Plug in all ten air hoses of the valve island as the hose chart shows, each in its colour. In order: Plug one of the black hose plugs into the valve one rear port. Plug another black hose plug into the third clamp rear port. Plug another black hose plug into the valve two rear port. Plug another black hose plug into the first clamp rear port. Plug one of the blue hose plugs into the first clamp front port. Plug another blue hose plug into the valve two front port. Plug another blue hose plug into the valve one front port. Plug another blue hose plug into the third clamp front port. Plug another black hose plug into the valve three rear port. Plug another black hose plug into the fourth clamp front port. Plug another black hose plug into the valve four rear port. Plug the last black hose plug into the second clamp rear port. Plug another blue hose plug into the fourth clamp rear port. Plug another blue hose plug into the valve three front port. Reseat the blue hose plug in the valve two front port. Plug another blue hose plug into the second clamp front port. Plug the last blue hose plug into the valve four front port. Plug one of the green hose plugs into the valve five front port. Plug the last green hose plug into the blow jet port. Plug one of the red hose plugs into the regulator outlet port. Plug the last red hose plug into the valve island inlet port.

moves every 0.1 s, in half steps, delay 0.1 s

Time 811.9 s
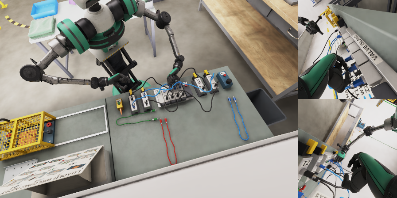C562 R442700387587526459543500590012t517528607i517566608m506543574r490540566l479539559e317645378 L524721391530514406595501530000t516461606i519446608m507455563r490457556l478458551e506674513

L501484502
L500484500
hold
hold
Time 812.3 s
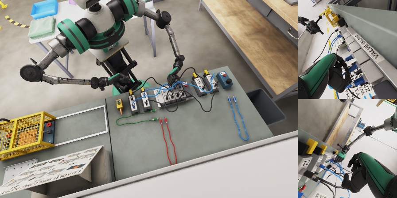C562 R443700387587526459543500590012t517528607i517566608m506543574r490540566l479539559e317645378 L524720391530514406595501530000t518461606i519446608m507455563r490457556l478458551e507673514

hold
hold
hold
hold
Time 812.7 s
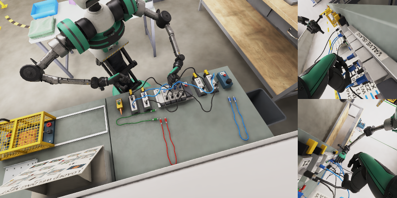C562 R442700387587526459543500590012t517528607i517566608m506543574r490540566l479539559e317645378 L524718391530513405595501530000t517461606i519446608m507455563r490457556l478458551e507673514

hold
hold
hold
hold
